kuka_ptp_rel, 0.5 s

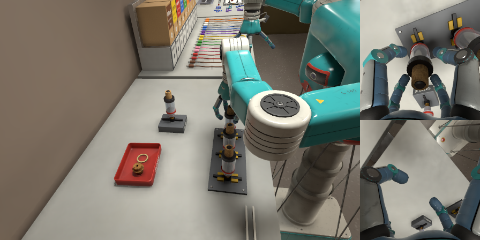R joints 78 70 -51 132 107 -100 -7, 323 -235 190, 0 0 -100, 4 100 0, 48, tips 0 -31 111, 97 0 108, 0 31 111, -95 0 110. L joints 83 43 -67 110 -89 93 -163, 396 107 113, 0 0 -100, -40 92 0, 55, tips 0 34 123, 34 0 123, 0 -34 123, -34 0 123. Torso joints 455. Base. Camera 425 689 564, 19 -76 -63, -98 -16 -10

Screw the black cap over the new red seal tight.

R: PTP_REL {A1 -0.15, A2 -0.03, A3 -0.09, A4 0.05, A5 -0.19, A6 0.09, A7 -0.01}
R: GRIP(48.2)
L: PTP_REL {A1 0.59, A2 0.19, A3 -0.93, A4 -0.25, A5 0.41, A6 -0.88, A7 21.21}
L: GRIP(56.1)
SET_torso({t1 1.2})
